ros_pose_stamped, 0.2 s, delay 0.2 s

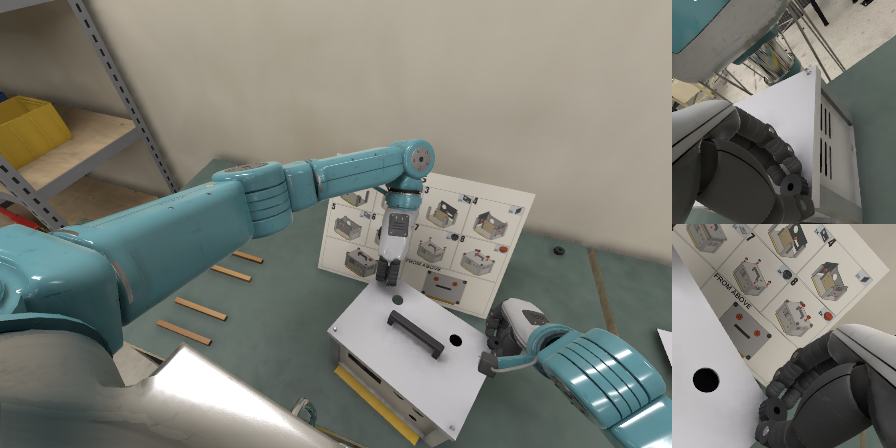R 396 -111 1007, 1 1 -100, 98 17 1, 21, tips 15 28 124, 24 62 125, 6 64 125. L 443 110 1008, 0 0 -100, 94 35 0, 21, tips 16 -28 125, 24 -63 125, 5 -64 125. Base. Head 28 48. Camera 97 37 1515, 59 32 -74, 47 -88 0
right_pose: {position: {x: 0.3959, y: -0.1106, z: 1.0074}, orientation: {x: -0.642, y: -0.766, z: -0.008, w: 0.002}}
right_gripper: {position: 0.0205}
right_thumb: {thumb_x: 0.0148, thumb_y: 0.0276, thumb_z: 0.1244}
right_index: {index_x: 0.0242, index_y: 0.0621, index_z: 0.1250}
right_middle: {middle_x: 0.0058, middle_y: 0.0641, middle_z: 0.1249}
left_pose: {position: {x: 0.4430, y: 0.1102, z: 1.0075}, orientation: {x: -0.570, y: -0.822, z: 0.000, w: 0.001}}
left_gripper: {position: 0.0205}
left_thumb: {thumb_x: 0.0164, thumb_y: -0.0279, thumb_z: 0.1248}
left_index: {index_x: 0.0240, index_y: -0.0629, index_z: 0.1250}
left_middle: {middle_x: 0.0054, middle_y: -0.0640, middle_z: 0.1246}
base: {forward: 0.0000, left: 0.0000, turn_left: 0.000}
head: {pan: 0.492, tilt: 0.831}

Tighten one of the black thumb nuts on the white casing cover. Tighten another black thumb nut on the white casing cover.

right_pose: {position: {x: 0.3957, y: -0.1108, z: 1.0067}, orientation: {x: -0.627, y: -0.779, z: -0.001, w: -0.001}}
right_gripper: {position: 0.0258}
right_thumb: {thumb_x: 0.0152, thumb_y: 0.0251, thumb_z: 0.1235}
right_index: {index_x: 0.0242, index_y: 0.0652, index_z: 0.1250}
right_middle: {middle_x: 0.0058, middle_y: 0.0664, middle_z: 0.1250}
left_pose: {position: {x: 0.4435, y: 0.1092, z: 1.0076}, orientation: {x: -0.558, y: -0.830, z: 0.001, w: -0.001}}
left_gripper: {position: 0.0257}
left_thumb: {thumb_x: 0.0154, thumb_y: -0.0265, thumb_z: 0.1237}
left_index: {index_x: 0.0240, index_y: -0.0659, index_z: 0.1250}
left_middle: {middle_x: 0.0052, middle_y: -0.0662, middle_z: 0.1246}
base: {forward: 0.0000, left: 0.0002, turn_left: 0.000}
